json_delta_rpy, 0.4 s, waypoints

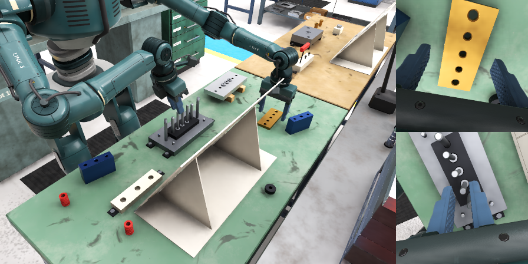R 368 61 117, 8 30 -95, 98 -22 1, 20. L 566 353 31, 0 0 -100, -100 -2 0, 76. Base. Camera 858 -526 644, -44 64 -63, 80 60 5

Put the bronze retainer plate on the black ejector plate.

{"right": {"position": {"x": -7.4, "y": -64.2, "z": 12.3}, "rotation": {"roll": -0.4, "pitch": 0.3, "yaw": -7.1}, "grip": 0.42}, "left": {"position": {"x": -0.7, "y": -0.7, "z": -18.2}, "rotation": {"roll": 0.0, "pitch": 0.0, "yaw": -0.5}, "grip": 0.33}}
